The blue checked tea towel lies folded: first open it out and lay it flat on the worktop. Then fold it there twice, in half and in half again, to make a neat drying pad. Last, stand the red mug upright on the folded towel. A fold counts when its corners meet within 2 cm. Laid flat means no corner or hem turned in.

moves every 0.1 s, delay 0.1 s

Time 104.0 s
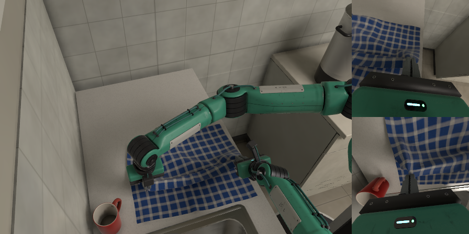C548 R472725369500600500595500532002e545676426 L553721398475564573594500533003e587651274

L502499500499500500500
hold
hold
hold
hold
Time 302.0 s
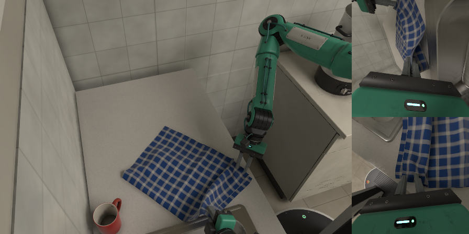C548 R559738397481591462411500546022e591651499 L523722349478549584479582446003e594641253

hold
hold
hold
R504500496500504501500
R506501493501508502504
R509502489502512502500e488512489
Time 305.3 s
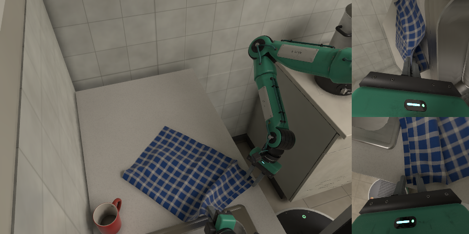C548 R566744386465591475432494573019e583667488 L523722349478549584479582446003e594641253

R503500497502500501497
R504500496502500501500
R504500496502500502491
R504499497502500502500
R504500498502500502503
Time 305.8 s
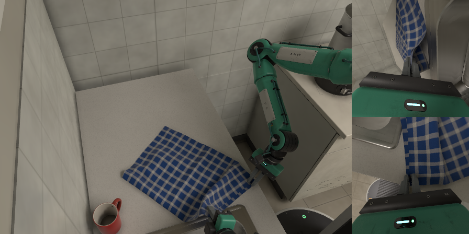C548 R567744384463590478432490573009e581670485 L523722349478549584479582446003e594641253

R503500498
hold
hold
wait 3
R502500499501500501496
R502499499503500501500
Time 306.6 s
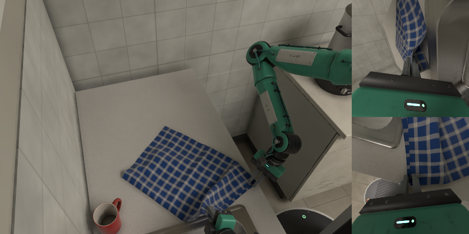C548 R568744384462590479432488573012e581671484 L523722349478549584479582446003e594641253

R502493498
R500487498501500500503
R491487497497501498500e496488502
R482490495495502496500
R476495493493502495500
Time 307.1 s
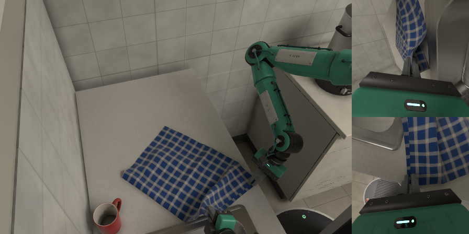C548 R566740383463590479433489573007e579668484 L523722349478549584479582446003e594641253

R475499493493502495500
R482505496495502496500
R493509498
R500511499499500500500
R501508499
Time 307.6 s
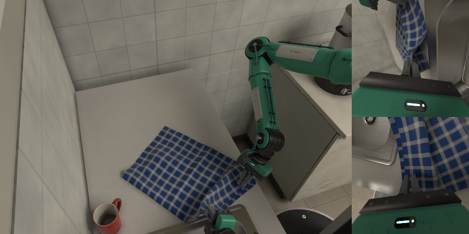C548 R557741381468591473435500576007e579667484 L523722349478549584479582446003e594641253

R504504500 L504498500
R508501502 L507499501
R511500504 L511499503
R514500505 L514499504
R515500505 L515499503
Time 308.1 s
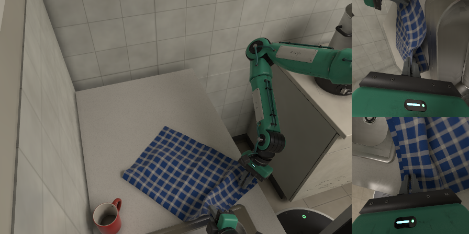C548 R559744382468590472435500576007e581668486 L526722350478549584479582446003e595641252

R514500505 L515499503
R512500504500500499500 L512499503
R509500503 L509499503
R506500502 L506499501
hold
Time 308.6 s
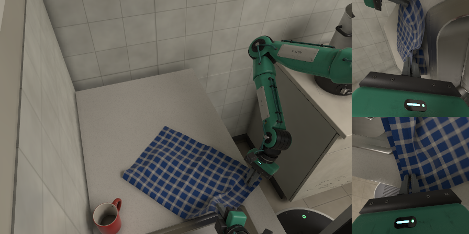C548 R565744384468591472435500576007e583667488 L532722352478550584479582446003e596641250

hold
hold
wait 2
R502495499
R503491498501499501516
R509491494503498503500e492503492
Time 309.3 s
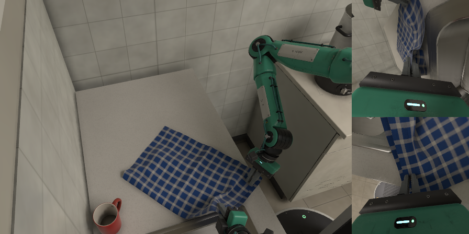C548 R565742384468591473434500575007e583667488 L532722352478549584479582446003e596641249

R514496490505497505500
R512501491504497504500
R506506496502499502500
hold
R501501500
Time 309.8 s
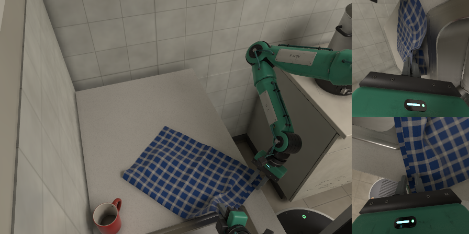C548 R569743382465590476432493573023e580671484 L532722351478549584479582446003e596641249

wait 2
L501499499
hold
R501500499500500500503
R501501499
R501501499
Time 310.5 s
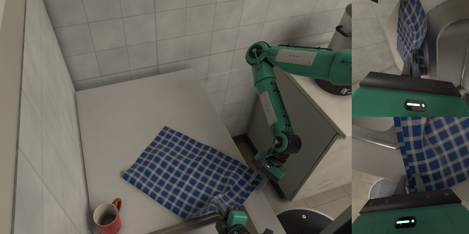C548 R569743382465590476432493573026e580671484 L532722352478549584479582446003e596641249

R502501500
R502501499500500500494
R503501498501500501500
R503500497501500501490
R504500497502500501500
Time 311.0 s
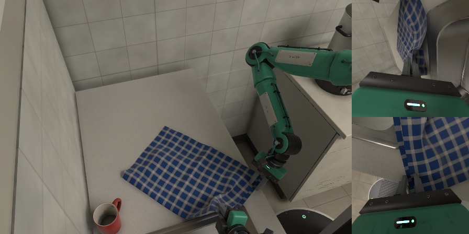C548 R570744381464590477432492573015e580672483 L532722352478549584479582446003e596641249

R503500498502500501495
R503500498502500502500
R503500498502500502497
R504500497502500502500
R503500498502500502503
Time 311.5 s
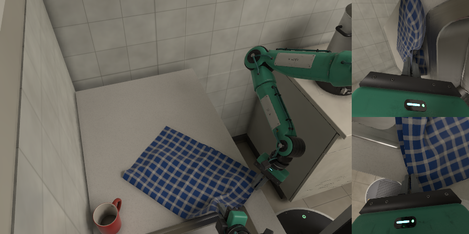C548 R571744380461590480432487573005e579675480 L532722352478549584479582446003e596641249

hold
R503500499
R506500500
R506499500
R504497500
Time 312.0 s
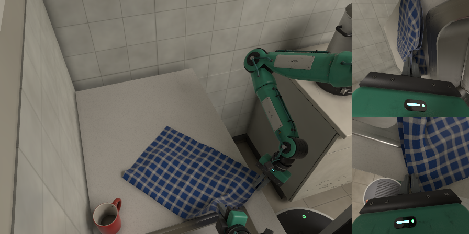C548 R572744380460590481433485572007e579676480 L532722352478549584479582446003e596641249

R503493500
R503487500
R504487500
R503492500
hold
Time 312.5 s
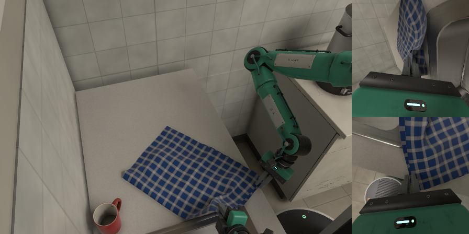C548 R573740380460590481432486572007e579675480 L532722352478549584479582446003e596641249

hold
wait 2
R502498500502499504500
R504497502504498508503
R506495503507497512500
R507494503509497515500e495514485
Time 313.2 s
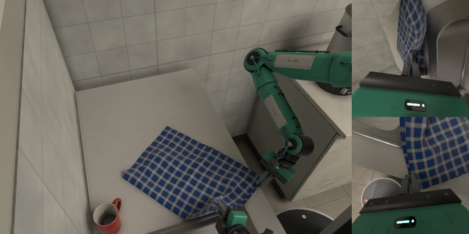C548 R574739381454587483432478570009e579677478 L532722352478549584479582446003e596641249

R507494503510496517500e495516483
R507494504510496517503e497517484
R510496505510496517500e500519485
R511497506509496517504e501518485
R512498506509496517500
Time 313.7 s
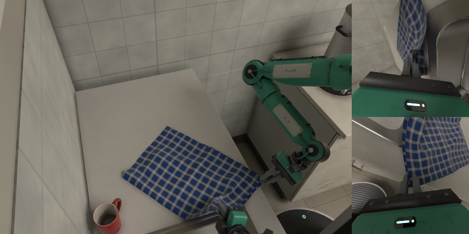C548 R577736384431572493439447559016e578686470 L532722352478549584479582446003e596641250

R512499506510496517503
R513499506510496517500e512521492
R513499507510496517503e521523499
R513499507509496517500e526522504
R513499507509496517503e527519506
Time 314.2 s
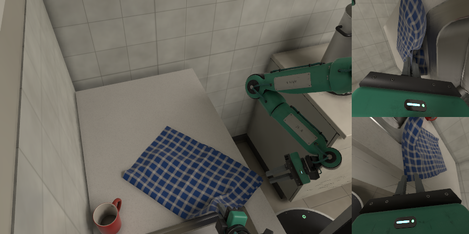C548 R583736387413549497454422543022e586697467 L532722351478549584479582446003e596641250

R513499507509496517500e528516508
R511501506510496517510e528514509
R507506504510496517500e527512508
R504510502509495517510e525510507
R502513501509495517500e525510506
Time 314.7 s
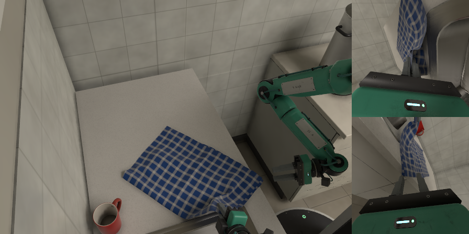C548 R588737390403524496475407527035e598704471 L532722352478549584479582446003e596641250

R501514500509496517509e525510505
R501515500509496517500e524509504
R501515501509496516506e523508503
R501512501508496514500e520506503
R501508500506497510500e516505502
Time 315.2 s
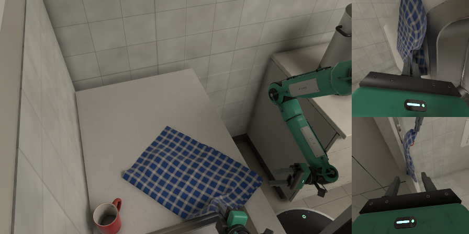C548 R588746391401493489506401509060e613709474 L532722352478549584479582446003e596641250

R501504500504498505500e509503501
hold
R501499500500500500500
hold
R501499499500500500494
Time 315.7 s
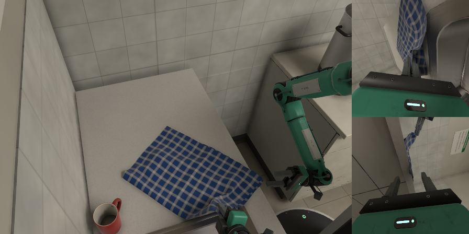C548 R588747391402487486513401505060e615710475 L532722352478549584479582446003e596641250

R497498498
R491497497500500500483e501499501
R485496496
R483496495500500500480
R484496496
R488497497500500500497
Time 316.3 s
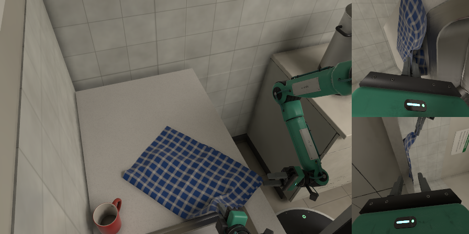C548 R581746390402487487513401505040e614709475 L532722352478549584479582446003e596641250

R491497498
R492498498
R494498499
R495498499
hold
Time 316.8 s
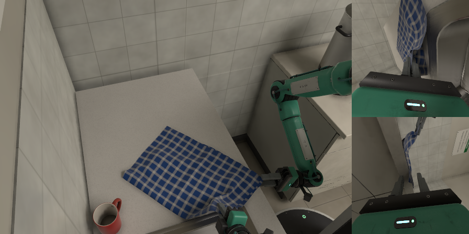C548 R576745389402487487513401505037e612708475 L532722352478549584479582446003e596641250

hold
R502499499500500501463
hold
R501500499500500500500
hold
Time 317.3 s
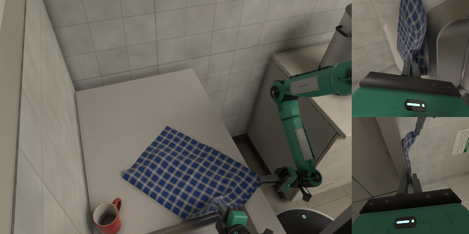C548 R576745389402486487513401505003e612708475 L532722352478549584479582446003e596641250

R501499500
hold
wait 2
R500491502500498496500 L500494500501498498500
R498482504499496492500 L499489499501497496500
R494474508498493488500 L498483500501495493500
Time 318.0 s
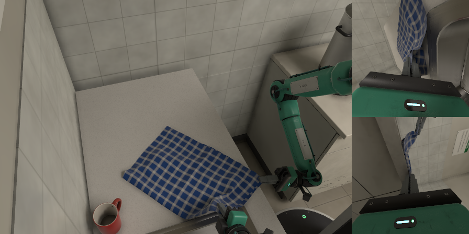C548 R575743389402490485509401505003e611705478 L532721352477549584482583447003e596639250

R490470511498491486500 L498481501502493491500
R482470514498491484500 L497480501502492490500
R476473516498491483500 L498482501503492489500
R471475517498491483500 L499481502503492489500e497477508
R470476518498490483500 L500482502503492489500e497477509
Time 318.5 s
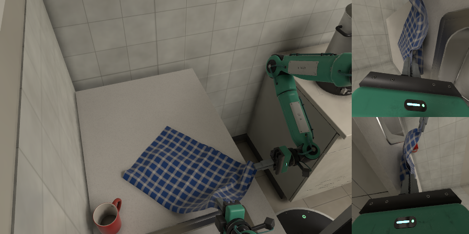C548 R567730395405513472484402508003e605685493 L530713352476550583500586448003e595631251

R470475518497490483500 L499482502502491489500e498479508
R470475519497491483500 L499482501502491488500
R469476519498491483500 L500481501503491488500
R470476518498491483500 L500482502503492489500
R470476518498491483500 L499482502503492489500
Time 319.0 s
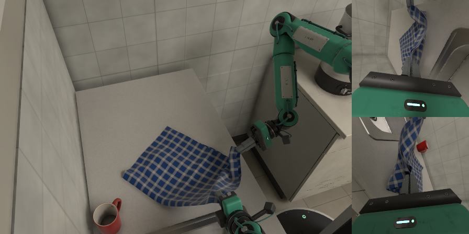C548 R549717406421541455451413507003e607642508 L529703354474551582529585456003e595618254

R471477518498491484500 L499482502503492489500
R477480515498492487500 L500485501502493491500
R484485510498494490500 L501490501501495494500
R487488508499496492500 L501491501501496495500
R488489509499497493500 L501491500501496495500
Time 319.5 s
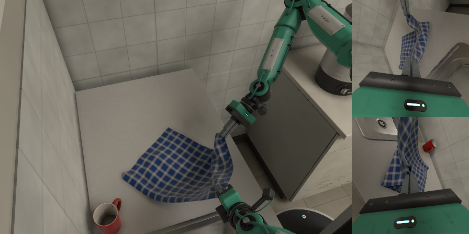C548 R536707413440557444431428502003e613627510 L528696355473553581547580463003e595610258

R490487509499497493500 L502489501501496494500
R493485509499497493500 L504488502502495494500
R495483509499496493500 L505486503502495494500
R496482508499496493500 L506486503502495494500
R496481507499496493500e479444473 L506485503501495493500
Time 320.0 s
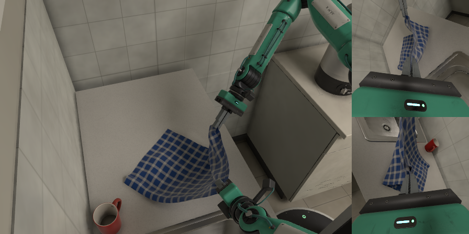C548 R531700418451563439422437498003e607605504 L529690357472553580558575470003e596603260

R499473509498495491500e483437465 L510478506502493490500
R502463513498494489500e487428455 L514470511503490487500
R503457515499494488500e490429448 L518465513504489485500
R504456514499494488500 L519464512504489485500
R504457513498493488500 L517465512504489485500
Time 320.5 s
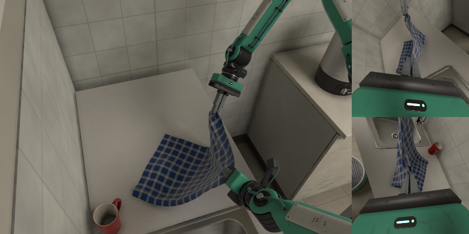C548 R529683423468568434413452492003e602571482 L535677362472555578577562484003e601586266

R503457513498493488500e502472471 L517466513504489485500
R502458514498493487500e507485486 L517465513503489485500
R503458515498494488500e508493496 L517465513503489485500
R503458515498494488500e507498502 L517464513504488485500
R503457513498493488500e506503508 L518464513504488485500
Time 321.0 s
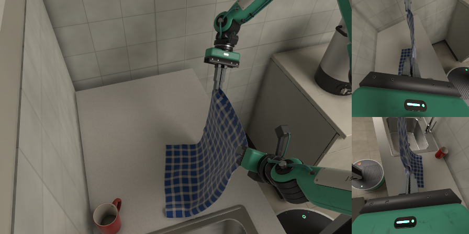C548 R530661430491570429406471483003e607562474 L543659369473558576592538504003e613566278

R505456512498493488500e507509515 L518463512504489485500
R506456513498494488500e508513520 L519463512504490486500e529472524
R509463512499495490500e507514519 L518468511503491489500e524480512
R510470509499496493500e506511514 L516473508502493491500e519486505
R511474506499496494500e505506508 L515476506502495493500e516489504
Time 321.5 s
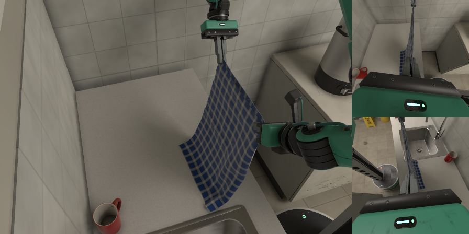C548 R533640437513568428404490474003e613566482 L552642376473561575596514523003e627552288

R512475506499497495500e505505507 L515477505502496494500e516489504
R513475507499497495500e507507509 L515477506502496494500e517489504
R514475508499497495500e506505507 L515477506502496495500e516490503
R512480507499497496500 L513480505501497496500e513493501
R509484505500498497500 L511485503501498497500e508496499
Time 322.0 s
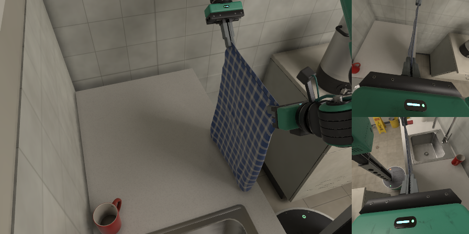C548 R538628441522565427405498469003e617568485 L559630380474561575595503531003e636547289

R505491502500499498500 L506492500501498498500e503499498
hold
L501499498
hold
hold
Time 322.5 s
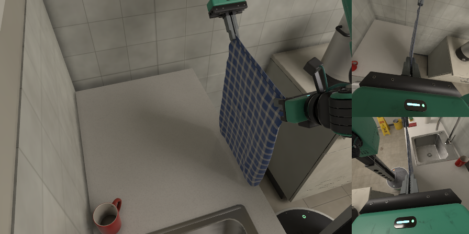C548 R540625442525564427405500467003e617567485 L561627380474561575595500533003e637546288

hold
hold
hold
hold
hold
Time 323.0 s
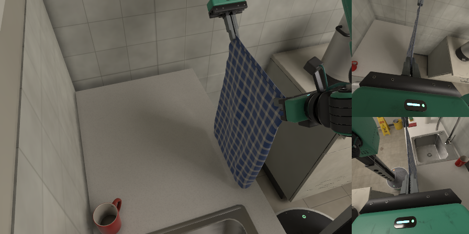C548 R540625442525564427405500467003e617567485 L561627381474561575595500533003e638546288

hold
hold
hold
hold
hold
